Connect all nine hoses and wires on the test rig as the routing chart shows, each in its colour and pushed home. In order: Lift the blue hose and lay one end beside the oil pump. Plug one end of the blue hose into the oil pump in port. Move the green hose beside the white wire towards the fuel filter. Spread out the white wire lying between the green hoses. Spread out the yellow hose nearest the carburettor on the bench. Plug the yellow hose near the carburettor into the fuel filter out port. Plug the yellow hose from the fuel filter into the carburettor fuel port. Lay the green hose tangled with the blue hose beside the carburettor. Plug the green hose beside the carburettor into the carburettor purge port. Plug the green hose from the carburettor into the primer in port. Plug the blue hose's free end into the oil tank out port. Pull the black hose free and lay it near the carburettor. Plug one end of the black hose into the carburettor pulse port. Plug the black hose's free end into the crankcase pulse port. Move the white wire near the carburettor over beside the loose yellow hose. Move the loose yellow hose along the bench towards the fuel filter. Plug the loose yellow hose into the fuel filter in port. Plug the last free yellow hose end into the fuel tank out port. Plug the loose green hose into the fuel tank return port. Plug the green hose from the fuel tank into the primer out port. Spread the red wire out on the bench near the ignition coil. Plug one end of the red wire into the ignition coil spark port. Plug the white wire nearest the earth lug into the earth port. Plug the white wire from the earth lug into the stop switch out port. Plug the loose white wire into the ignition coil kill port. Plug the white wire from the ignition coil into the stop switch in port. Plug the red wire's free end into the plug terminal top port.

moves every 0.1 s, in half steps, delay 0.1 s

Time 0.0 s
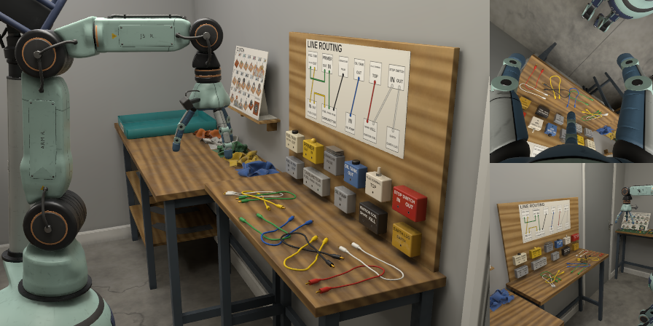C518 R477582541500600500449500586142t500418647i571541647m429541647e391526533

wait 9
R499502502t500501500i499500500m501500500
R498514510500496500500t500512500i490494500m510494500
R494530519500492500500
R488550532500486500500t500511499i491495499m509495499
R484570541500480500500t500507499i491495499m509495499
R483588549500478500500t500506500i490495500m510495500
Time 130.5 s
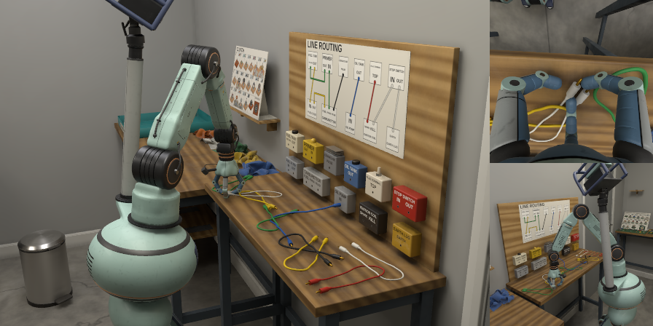C518 R478681721500600500512500599033t500476632i521513633m479512632e462547673

Rt500505500i495497500m505497500
Rt500511500i490494500m510494500
Rt500511500m510494500
Rt500500499i497498498m503499498
Rt500503497i493496495m506496495
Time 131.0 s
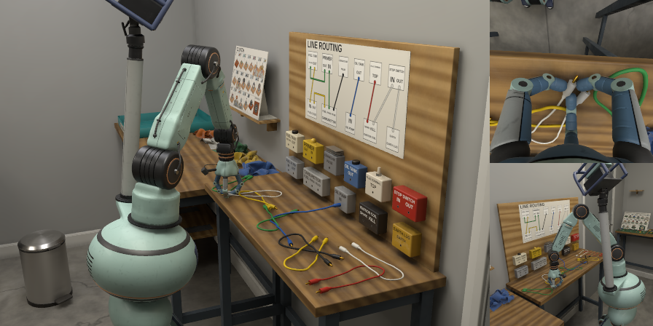C518 R477681720500600500512500599016t500484633i514508633m486508633e462547673

Rt500508495i489493492m511494492
Rt500508496i491494494m509494494
Rt500506498i495496497m506496497
hold
hold
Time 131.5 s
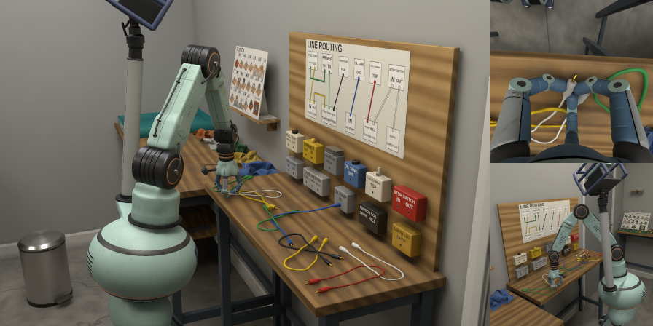C518 R477681720500600500512500599011t500484631i509507630m489508630e462547673

hold
R496486499
R490472500
R484466500500502500500
R479466501498504500500
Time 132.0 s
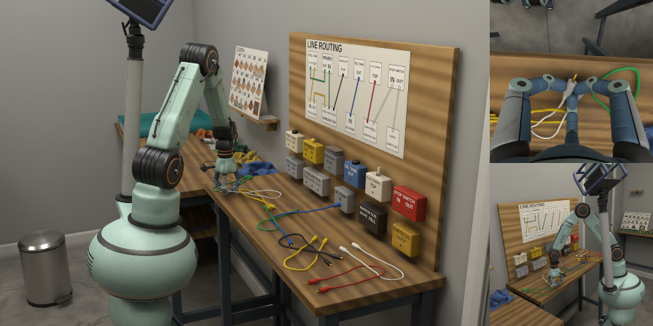C518 R477678720500600500512500599011t500484632i509507630m489508631e461545671

R469462501498504500500
R459458500500506500500
R449458500500510500500
R445460499500512502500
R449454498500514502500
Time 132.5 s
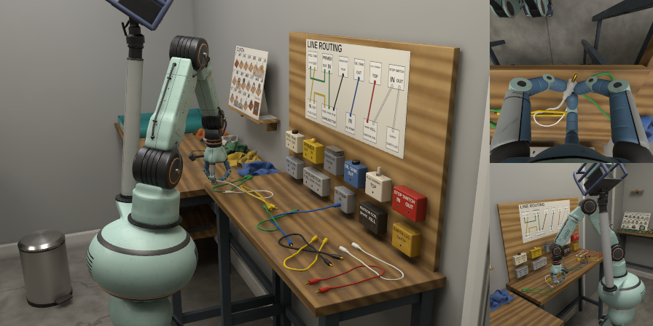C518 R465667720501600500519500598011t500484632i509507630m489508631e454539665

R458448496500518500500t500506496i496495496m506495495
R470442489500524500500t500507496i495495496m507494495
R481436483500528502500i494494495m507494494
R493432480500530502500t500507496
R501432478500532502500
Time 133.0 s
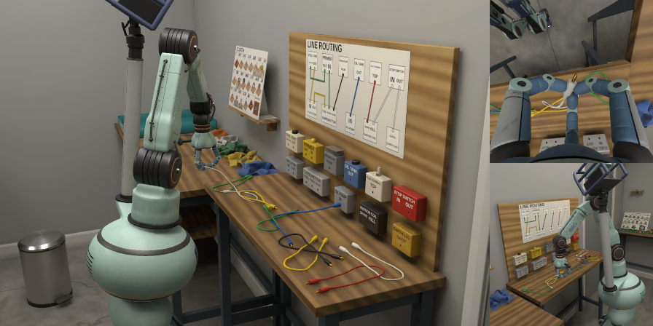C518 R456651718500600500539500592010t500485632i508507630m490508631e447533653

R509434478500534500500
R514436477498534500500
R516436475498534500500
R516436475500536500500
R514436477500534500500
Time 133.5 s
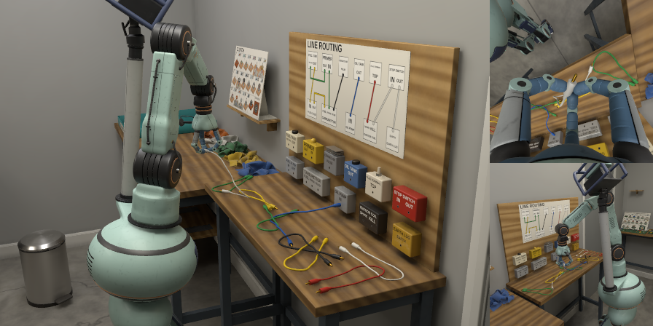C518 R459635712500600500564500577010t500485632i508507630m490508630e444528638

R513436479498534501500
R516436477498536501500
R516438475500538500500
R517440471500538500500
R520442468502542500500t500506497i497495497m505494496
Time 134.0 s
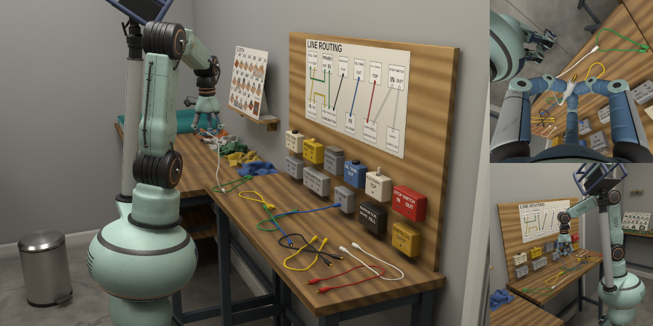C518 R463615704499600501588500548010t500485632i508507630m490508630e441527625

R523444464502546500500t500507496i496495496m506493495
R524448460502548500500t500506497i497495497m505494496
R522456458504550501500t500507496i496495496m506493495
R523462456506552501500
R523468456506552499500
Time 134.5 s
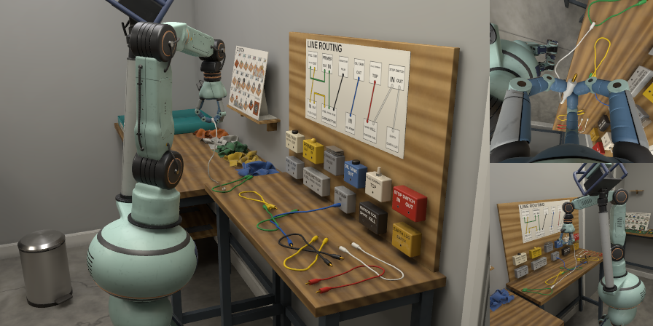C518 R470601694499600505600500505010t500485632i508507630m490508631e435527614

R523470456506550499500
R523472456505550497500
R523472456505550497500
R523470454505550497500
R523470454505550495500
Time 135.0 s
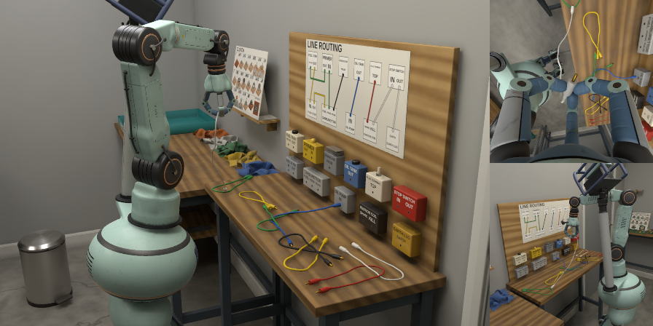C518 R475594683503599510593501462010t500485632i508507630m490508631e426528604

R523472456505548495500
R522474460503544497500
R518480469503536497500
R513486480501524496500
R507494489500512498500t500506497i497495497m504494496
